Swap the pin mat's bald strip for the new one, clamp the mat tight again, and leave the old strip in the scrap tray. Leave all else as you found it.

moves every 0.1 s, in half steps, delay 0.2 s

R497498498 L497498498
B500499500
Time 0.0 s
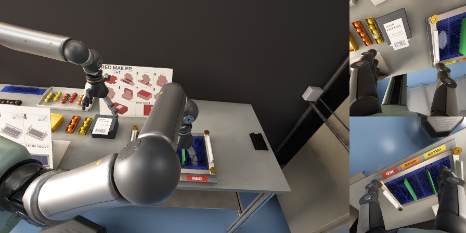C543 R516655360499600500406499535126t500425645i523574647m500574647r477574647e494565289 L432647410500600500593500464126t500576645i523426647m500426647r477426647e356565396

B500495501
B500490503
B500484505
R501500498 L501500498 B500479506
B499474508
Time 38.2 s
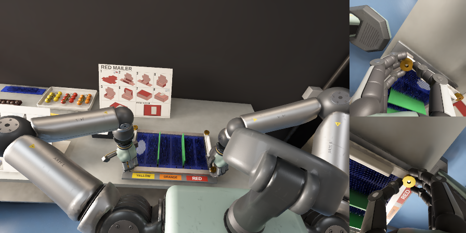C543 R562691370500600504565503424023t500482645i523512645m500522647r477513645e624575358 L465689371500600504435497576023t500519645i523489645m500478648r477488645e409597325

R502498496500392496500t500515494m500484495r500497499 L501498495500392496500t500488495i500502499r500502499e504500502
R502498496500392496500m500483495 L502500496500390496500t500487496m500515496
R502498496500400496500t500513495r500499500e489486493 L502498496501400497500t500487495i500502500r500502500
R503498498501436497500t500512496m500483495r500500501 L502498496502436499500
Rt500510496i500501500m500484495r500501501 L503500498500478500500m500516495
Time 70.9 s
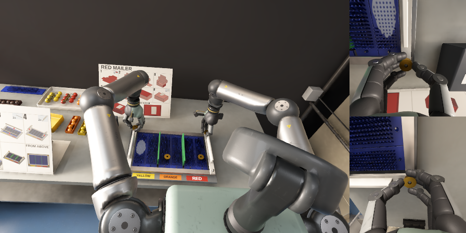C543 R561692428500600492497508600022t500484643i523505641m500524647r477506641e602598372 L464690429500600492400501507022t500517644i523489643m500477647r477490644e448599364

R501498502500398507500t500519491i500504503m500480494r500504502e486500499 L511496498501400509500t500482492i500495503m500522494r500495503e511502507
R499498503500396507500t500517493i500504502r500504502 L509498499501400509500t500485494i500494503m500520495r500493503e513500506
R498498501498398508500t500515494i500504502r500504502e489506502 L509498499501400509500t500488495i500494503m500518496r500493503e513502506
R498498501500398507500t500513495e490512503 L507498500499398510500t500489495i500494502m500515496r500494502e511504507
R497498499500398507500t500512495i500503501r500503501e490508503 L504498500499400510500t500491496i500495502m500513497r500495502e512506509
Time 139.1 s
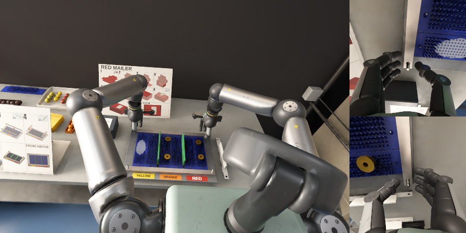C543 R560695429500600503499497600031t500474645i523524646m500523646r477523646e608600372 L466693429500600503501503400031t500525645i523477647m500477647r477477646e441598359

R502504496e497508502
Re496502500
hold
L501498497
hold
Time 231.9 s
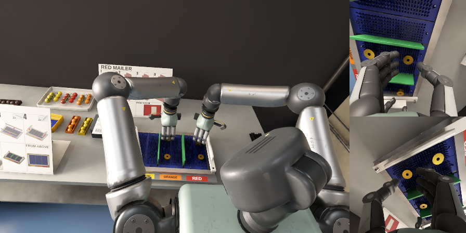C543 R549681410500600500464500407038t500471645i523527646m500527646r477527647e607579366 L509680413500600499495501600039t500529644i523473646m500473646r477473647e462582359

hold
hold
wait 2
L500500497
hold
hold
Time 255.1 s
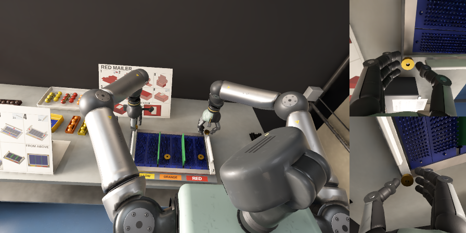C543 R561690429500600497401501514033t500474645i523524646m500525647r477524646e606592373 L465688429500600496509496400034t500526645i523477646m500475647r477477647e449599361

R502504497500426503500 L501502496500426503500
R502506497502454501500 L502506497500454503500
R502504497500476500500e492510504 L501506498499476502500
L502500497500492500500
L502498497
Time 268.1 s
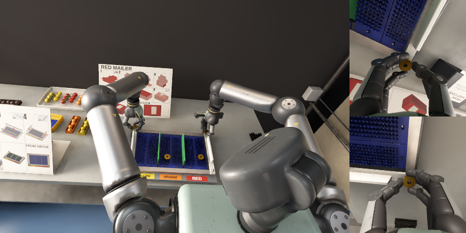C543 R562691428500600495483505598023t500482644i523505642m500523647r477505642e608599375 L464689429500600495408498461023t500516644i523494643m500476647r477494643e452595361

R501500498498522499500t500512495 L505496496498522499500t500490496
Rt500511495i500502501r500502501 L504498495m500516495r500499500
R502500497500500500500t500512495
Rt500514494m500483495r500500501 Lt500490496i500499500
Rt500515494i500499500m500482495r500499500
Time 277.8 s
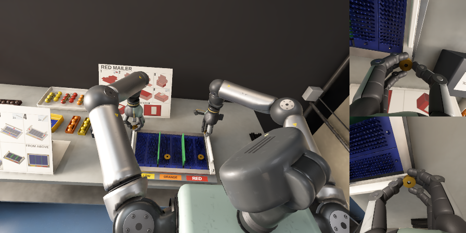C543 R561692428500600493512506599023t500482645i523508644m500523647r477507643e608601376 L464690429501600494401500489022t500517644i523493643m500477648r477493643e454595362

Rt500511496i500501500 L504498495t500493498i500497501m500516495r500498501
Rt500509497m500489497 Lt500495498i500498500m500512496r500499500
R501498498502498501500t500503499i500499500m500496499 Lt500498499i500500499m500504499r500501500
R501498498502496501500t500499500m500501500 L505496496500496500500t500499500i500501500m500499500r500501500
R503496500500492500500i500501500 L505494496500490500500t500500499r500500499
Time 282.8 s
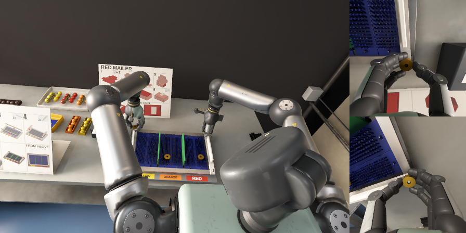C543 R561692428500600493529507595023t500482644i523509644m500522647r477509644e607602376 L464690429500600493400500507023t500517644i523491644m500477648r477489644e454596362

R501498498499494502500t500499500i500501500m500501500r500501500 L505496496500494500500t500501500m500499500
R500496500500492500500i500502500r500502500 L506494495500492500500i500499500r500499500
R502494501500484500500t500500499 L506492495500484500500i500498500m500499500r500498500
R503492500500464503500t500500499i500502500m500501499r500502500 L505492496500464503500t500500499i500498500m500498500
R503492500501444506500t500498499i500504500m500503499r500504500 L505492496501442506500t500501499i500496500m500496500r500496500
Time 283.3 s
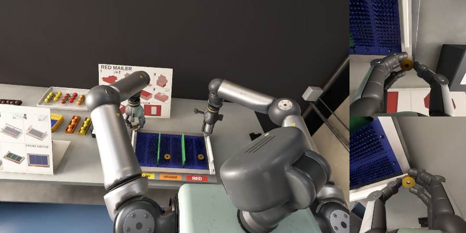C543 R561692429500600493524507597026t500479645i523509644m500523647r477509644e606601376 L465689429500600493400500502027t500520645i523491644m500476648r477489644e454596362

R504494498500422507500t500495500i500510501m500505500r500510501e486482495 L505492496500420507500t500505499i500491501m500495499r500492501
R504498498500406507500t500495500i500511502m500503500r500511502 L504496498500406507500t500505500i500489502m500498499r500491502
R502498497500398507500t500495500i500510502m500501500r500510502 L501498498501398508500t500505500i500490502m500501499r500492502e506516509
R501498496500396507500t500498500m500498500 L500500497500396510500i500493501m500503499r500494501e509504504
R502498497500398507500t500500501i500504501r500504501e488490496 L500498497500398510500t500500501m500503500r500496501e512502504
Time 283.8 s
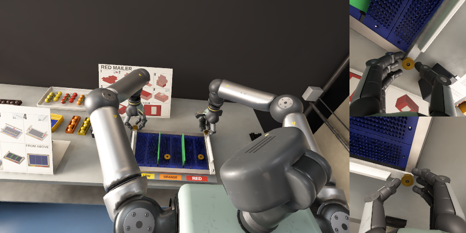C543 R561690429500600493466507594034t500475645i523517645m500527647r477517645e605597374 L465688429500600493416496446035t500525644i523483645m500472647r477482645e453599363

R502498497501398508500t500501500m500498500e494502501 L501496496501398508500m500502500e508504506
R504500495500396507500e496506502 L502498497501396508500e504508505
R502500497500398507500m500499500 L502498497501396508500t500499500e506504505
R502500497500396507500e493508502 L501500496501396508500
R501500496500400507500 L501500496501400508500
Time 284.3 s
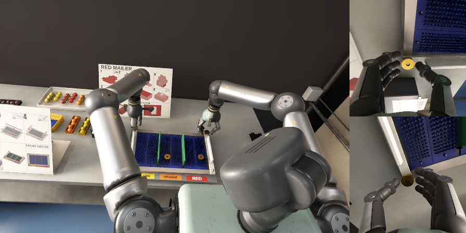C543 R561690429500600492401501514034t500474645i523524646m500525646r477524646e604594373 L465688429500600493508493401033t500526645i523476646m500475647r477476646e453599363

R502504497501426506500e496506502 L501504496501424506500
R502506497500454503500 L501506496500454503500
R502506497500476503500e496514505 L501504496499478502500
hold
R504498498500500500500
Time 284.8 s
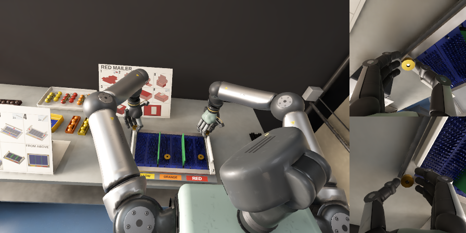C543 R561692429500600492415496448033t500474645i523524646m500524646r477524646e604593373 L465690429500600493571495429033t500526645i523476646m500475647r477476646e451602363

hold
R502498497
Rt500501500i500499500m500499500r500499500 Lt500498500i500501500m500502500r500501500
R502500497500504500500t500505500i500495500m500495500r500496500 L502498497500504500500t500495500i500504500m500505500r500505500
R504498498500508500500 L505498496500508500500t500495500m500505500
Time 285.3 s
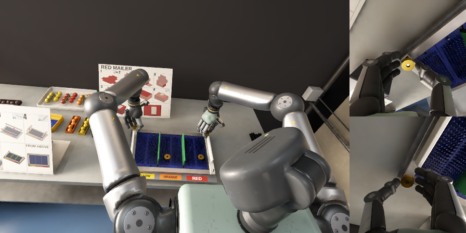C543 R561692429500600492416496446033t500474645i523524646m500524646r477524646e604594373 L465690429500600492571494430033t500526645i523476646m500475647r477476646e451603363

R506498499500510500500m500495500r500496500 L505498496500510500500t500495500i500504500m500505500r500505500
R504498498501510498500t500505500i500495500m500495500r500496500 L504498495500510500500t500499500i500504500m500501500r500505500
R504498498501514498500t500499500m500499500r500496500 L504498495501514498500i500504500
R504498498501524498500t500513495i500494498m500492497r500494498 L504498495501524498500t500493497i500502499m500505498r500502499e506494502
R505500496500544497500t500526487i500488495m500484494r500488495 L504498495500544497500t500478491i500508497m500514496r500509497
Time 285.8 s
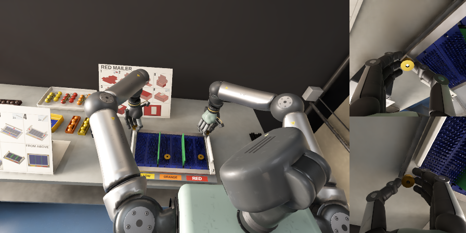C543 R562692429500600493412497453025t500478645i523518646m500521647r477519646e604595374 L465690429500600492565494424026t500522645i523481646m500478647r477482647e451602363

R505500496500566497500t500535480i500484493m500478491r500484493 L502498497499564494500t500467482i500515494m500521492r500515493
R501498496499584494500t500531483i500488495r500488495 L501498498500584493500t500467481i500515494m500524491r500516493
R498498493500596493500i500492497m500473490r500492497e494518505 L500496500500598490500t500469483m500525491r500510496e518482503
R494498495500604493500t500524487i500498500r500498500e492506501 L499496502500604490500t500474487i500503500r500503500
R494498495500604493500t500521489i500501501m500473491r500501501e489506501 L502496504500604490500t500478489i500498502m500522493r500498502
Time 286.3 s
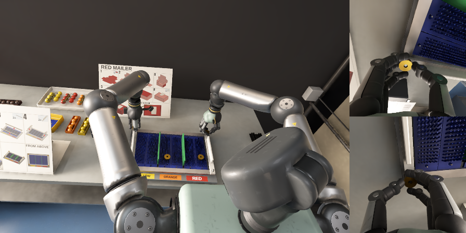C543 R563692429500600492401501510021t500485642i523502640m500524647r477503640e606599375 L465690428500600492512493401022t500515643i523496641m500476647r477498640e451600362

R492498497499606492500t500519491i500504502m500478493r500504502e484504501 L502496504499606492500t500482491i500496502m500521494r500496502e521494509
R494498498499602492500t500517492i500504502m500480494r500504502e483502499 L504496505499604492500t500485494i500495503m500519495r500494503
R496498499499602492500t500516493i500504502m500480494r500504502e484504501 L505496504499604492500t500488495i500494502m500517495r500494502e517502508
R496498499500606493500t500515494i500504502r500504502e484506501 L506496502499606492500t500489496m500516496r500495502e511510509
R496498499500604493500t500515494 L506498502499604492500t500491496i500496501m500515496r500496501e511510509
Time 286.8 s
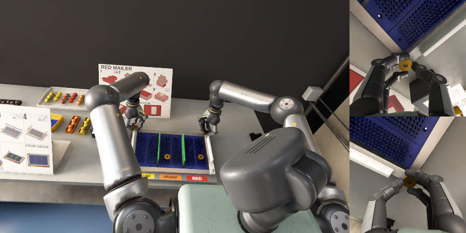C543 R562692428500600492445506583022t500484644i523503641m500523647r477504641e607599375 L464690428500600492431494428022t500515644i523495642m500476647r477496642e454595362

R498498499500598493500t500515494m500482495 L506496499499600492500t500492497i500497501m500517495r500497501
R498498499499560494500t500514494i500502501r500502501 L507496498499562494500
R501498498498520499500m500483496 L505498496500520497500t500489496r500499500
Rt500513495m500484496 Lt500487495i500501500m500516495r500501500
Ri500501500r500501500 Lt500486495m500517495r500502500
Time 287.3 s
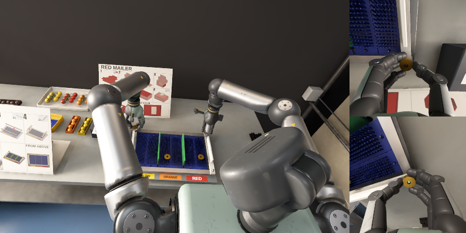C543 R561692428500600492528508596023t500482644i523507644m500522647r477508643e606602376 L464690429500600492400500506023t500518644i523489644m500477648r477490644e455595362

Rt500509496m500488497 Lt500489496m500513496r500501500
R501498498500498500500t500503499m500496499 L505496496499498502500t500497499i500499500m500505499
R501498498500494500500t500500499m500501500 L506496495499496502500t500501500m500500499r500498500
R503496500499490502500t500500499 L506494495500490500500t500501500i500498500m500499500
R502494501500484503500t500500499i500501500m500501500r500501500 L506492495500484500500t500501500i500498500r500497500
R502492501500466503500t500500499i500502500m500501500r500502500 L506492495500464503500i500498500m500498500
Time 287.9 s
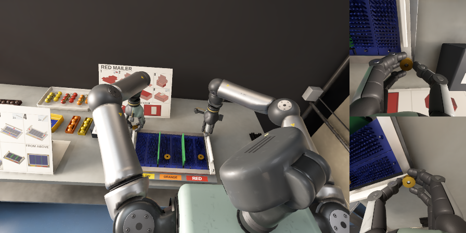C543 R561692429500600492527508596026t500480645i523508644m500523647r477509644e606602376 L465689429500600492400500505025t500519645i523489644m500476648r477491644e456595363

R503490500499444504500t500499500i500504500m500503500r500504500 L505492496501442506500t500502499i500496500m500497500r500496500
R503492500501420506500t500496500i500510502m500505500r500510502e485480493 L504494498500420507500t500504499i500492501m500496499r500491501
R502498497501404508500t500495500i500512502m500503500r500511502e488476493 L504496498500406507500t500505499i500491502m500498499r500490502
R504498495501400508500t500495500i500510502m500501500r500510502 L502498497500400510500t500504499i500492502m500501499r500491502
R504500495500398507500i500507501m500499499 L500498497500398510500t500503500m500503500e505514506
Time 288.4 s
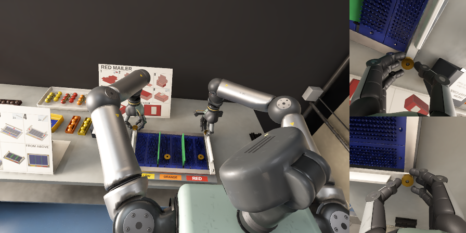C543 R561690429500600492475508596033t500476645i523515645m500527647r477515645e604598375 L465688429500600492411497454033t500524645i523483645m500473647r477484644e454597363

R502500497500398507500t500499500i500504501m500498499r500504501 L501500496501398508500t500501501i500497501r500497501e508502506
R501498496500398507500t500501500m500497500e492502501 L500498497500398510500t500500501e510502503
R501498496500398507500m500498500e498514506 L501496496500396510500e509506504
R504500498498396509500e496512505 L502498497500394510500t500499500r500499500e505510504
R504500498498398509500 L501500496501398508500e505506506
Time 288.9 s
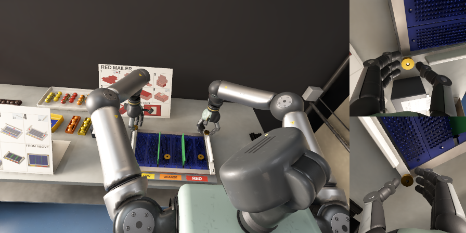C543 R561690429501600492409504542035t500473645i523523646m500526646r477524646e603593373 L465688429500600492478492403034t500527645i523477647m500475647r477477646e454599363

R502500497500402507500e494506501 L501500496501404508500
R501504496501424506500 L501502496501424508500
R502508497500454503500e496516505 L502508497499454504500
R502506497500478503500 L502506497500478503500
hold
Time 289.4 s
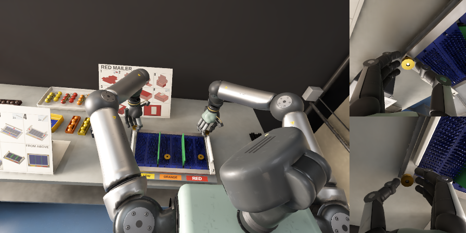C543 R561691429500600492412496452033t500474645i523524646m500525647r477524646e603594373 L465689429500600492567494426033t500526645i523476647m500476647r477476646e452601363

R502498497500500500500
hold
hold
R502498497
R502498497500502500500t500503500i500497500m500497500r500497500 L502498497500502500500t500496500i500504500m500504500r500503500
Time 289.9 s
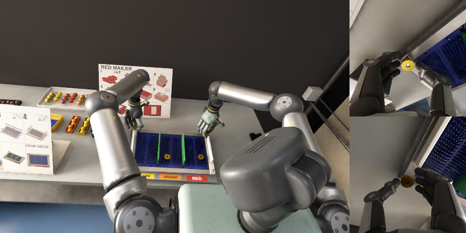C543 R561692429500600492416496447033t500474645i523524646m500525647r477524646e604595374 L465690429500600492571495430033t500526645i523476647m500476647r477476646e452602363

R504498498500506500500t500505500i500495500m500495500r500496500 L504498495500506500500t500495500i500505500m500506500r500505500
R504498498500508500500r500495500 L504496495501508498500t500495500i500505500
R504498498500508500500t500505500i500495500m500495500r500496500 L504496495500508497500t500495500i500505500m500506500r500505500
R504498498501512498500t500505500i500496500m500499500r500496500 L504498495498512499500t500499500i500501500m500502499r500501500
R504500498501518498500t500507498i500497499m500496499r500498499 L504498495500518500500t500486495i500507498m500510497r500506498
R505500496500534497500t500520491i500491497m500488496r500491497 L504498495500534497500t500473487i500513494m500517493r500513495
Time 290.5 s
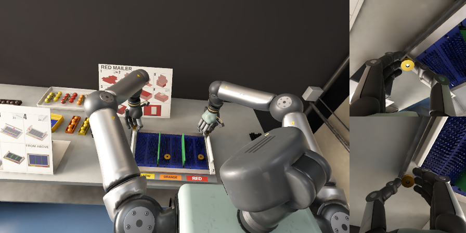C543 R562692429500600492413496451026t500478645i523519646m500521647r477519646e604595374 L465690429500600492567494426026t500522645i523482647m500479648r477481646e452601363

R504500495500554497500t500532482i500485493m500480492r500485493 L504498495499554494500t500467481i500517493m500522491r500517493
R502498494501574496500t500531482i500486494m500478491r500485494 L501498498500576493500t500471484i500511495m500523491r500511495e515488504
R499498494500592493500t500529484i500490496m500475491e495514504 L500496500502592491500t500474486i500506498m500526490r500506498
R495498494499602492500t500525487i500496499r500496499e489510501 L499496502500602490500t500478489i500501501m500526491r500500501
R494496495499602492500t500522489i500500501m500474491r500500501e487506500 L500496503500604490500t500480491i500498502m500525492r500498502
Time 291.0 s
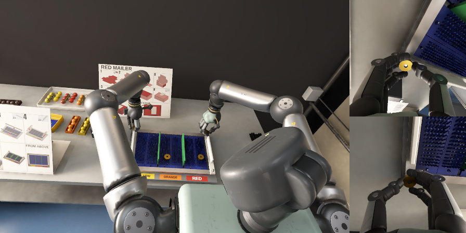C543 R563692429500600492401498483022t500484643i523507642m500523647r477508642e606599375 L465690428500600491539492408022t500516643i523496641m500476647r477495641e452599363

R495496496499604492500t500520491i500503502m500475492r500502502e487504500 L502496504500606490500t500482492m500521494r500497502
R495498496500604490500t500518492i500504502m500478493r500504502e486502499 L503496502497606490500t500484494i500496502m500519495r500497502e518500509
R495498496500606490500t500517493i500504502m500481495r500504502e484504501 L503496502497606490500t500486494m500518495r500496501
R495498496500604490500t500515494i500504502m500483496r500504502e486506502 L504496501499606489500t500488495i500496501m500517495r500496501e514508508
R497498498499604492500t500514494m500482495r500504502 L504496501500608490500t500490496i500496501m500516496r500496501
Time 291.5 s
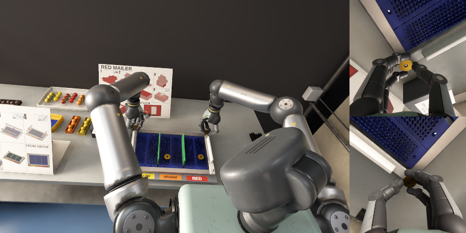C543 R562692428500600491430506571022t500484644i523503641m500523647r477503641e606599375 L464690428500600492447493416023t500516644i523497642m500476647r477495642e454595362

R496498499499606492500t500513494i500503501m500483495e486514502 L504498501500606490500t500490496m500517495e513506510
R498498499500582493500t500512495m500485496r500503501 L506498499499582494500t500489496m500520494
R498498499500536497500i500503501 L504498498500538497500t500487495i500501500r500500501
R500498497500510500500 Li500501500r500501500
Rt500513495i500501500m500484496 L504498498500502500500t500486495m500519494
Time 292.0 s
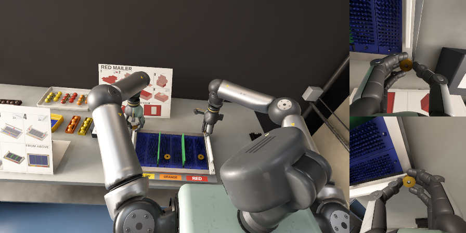C543 R562692428500600492525508597023t500482645i523508643m500522647r477509644e605601376 L464690429500600491400500502023t500518644i523491644m500477648r477490644e456595363

hold
R501498498t500507498m500492498 Lt500493498m500509498
R500498500499496502500t500500499m500499500 L504496498500498500500t500500499m500499500r500499500
R500496500499492502500t500499500i500501500m500501500 L506494499500494500500t500501500i500499500
R502494501499490502500r500501500 L507494498502488501500i500498500r500498500
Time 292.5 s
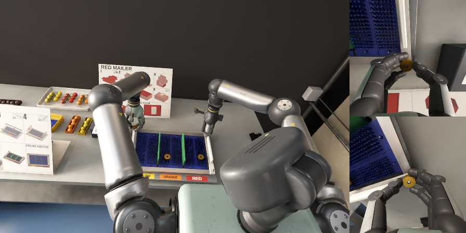C543 R561692428500600492529508595023t500482645i523509644m500523647r477510644e606601376 L464690429500600491400501507023t500518644i523492644m500478648r477491644e456595363

R502492501500476503500t500500499i500502501m500501500r500502500 L505492496500474503500t500500499m500499499r500498500
R503490500502454504500t500500499i500502500m500502500r500502500 L505490496499454504500t500500499i500498500m500498500r500498500
R504492498501432506500t500497499i500506501m500505500r500506501e485480493 L505492496500432507500t500503499i500494501m500495500r500494501
R504496498500412507500t500496500i500511502r500510502 L504496498501412508500t500505500i500489502m500497500r500490502
R502498497500402507500t500495500i500511502m500502500r500510502 L502498497500402510500t500505500i500488502m500499499r500490502
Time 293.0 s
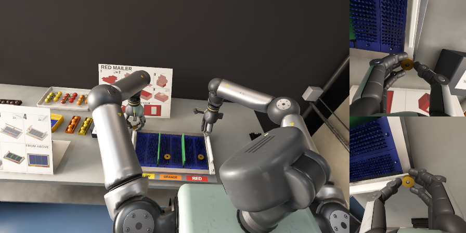C543 R561691429500600492508508599028t500478645i523511644m500524647r477511644e605599375 L465689429500600491401499486029t500522645i523491644m500476647r477489644e455595363

R502500497501400508500m500499499r500508501 L500498497500398510500i500491502m500502499r500492502e506516509
R502500497500398510500t500499500i500505501m500497499r500505501e493496500 L500498497500398510500t500501500i500494501e508506503
R504496495498398509500m500497500e492504501 L501498496500398510500t500499500i500497501r500497501e508506503
R501498496498398509500e492508501 L501498496500398510500m500501500e508504506
R502498497501398508500e493508502 L500498497500396510500e506506505
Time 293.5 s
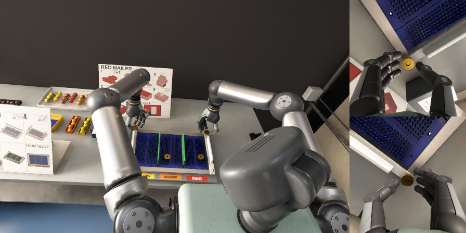C543 R561691429500600492432506573036t500473645i523522646m500527647r477522646e603594373 L465688429500600491443493418035t500527645i523478646m500474647r477478646e454599363

R502500497501396508500m500499500r500501500e496508502 L500498497501396511500e506504505
R502500497501398508500 L501500496500398510500
R502504497500412507500e492506501 L504500495501412508500
R502508497499440504500 L502506497501440506500
R502508497500466503500e494514505 L502506497500466503500
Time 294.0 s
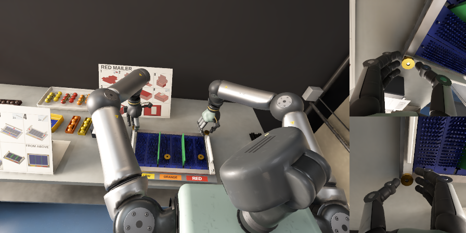C543 R561691429500600492403498475033t500474645i523524646m500525647r477524646e603593373 L465688429500600491547492412033t500526645i523476647m500475647r477476647e454600363

R502502497500486503500e496512505 L502502497500486503500
hold
R502496497500500500500
hold
hold
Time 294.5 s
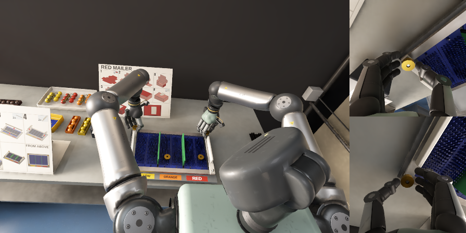C543 R561692429500600491416495446033t500474645i523524646m500524647r477524646e604595374 L465690429500600491572494430033t500526645i523476647m500475647r477476647e453602364

Rt500503500i500497500m500496500r500497500 Lt500497500i500503500m500504500r500504500
Rt500507500i500493500m500492500r500493500 Lt500494500i500507500m500507500r500507500
Rt500510500i500490500m500490500r500490500 Lt500490500i500510500m500510500r500507500
Rt500507500i500495500m500494500r500495500 L502498497t500493500i500505500m500505500r500505500
Rt500499500i500495500m500499499r500495500 Lt500502500i500505500m500500499r500506500
